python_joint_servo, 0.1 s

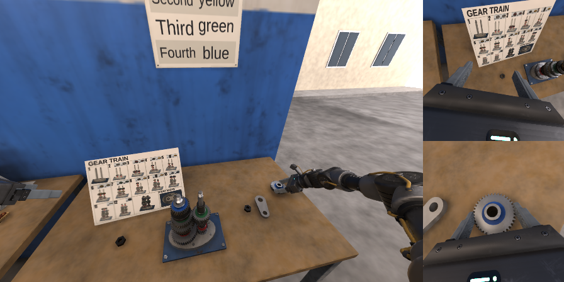R joints 76 58 -117 59 -10 32 -106, 634 -524 802, 53 44 -73, 64 -77 -1, 85. L joints 138 76 -120 122 -61 3 -66, 516 408 1116, 58 -27 -77, -41 -91 0, 88. Torso joints 726. Base. Head -11 30. Camera 141 -19 1447, 85 -17 -50, -20 -98 0
right.servo_j([1.324, 1.021, -2.040, 1.024, -0.168, 0.557, -1.853])
right.gripper.move(0.085)
left.servo_j([2.403, 1.325, -2.086, 2.126, -1.069, 0.055, -1.144])
left.gripper.move(0.088)
torso.move(0.726)
base.move(0.000, 0.000, 0.000)
head.move(-0.199, 0.522)

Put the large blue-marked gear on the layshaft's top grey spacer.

right.servo_j([1.429, 1.072, -2.111, 1.230, -0.172, 0.431, -1.822])
right.gripper.move(0.065)
left.servo_j([2.403, 1.329, -2.086, 2.127, -1.070, 0.055, -1.146])
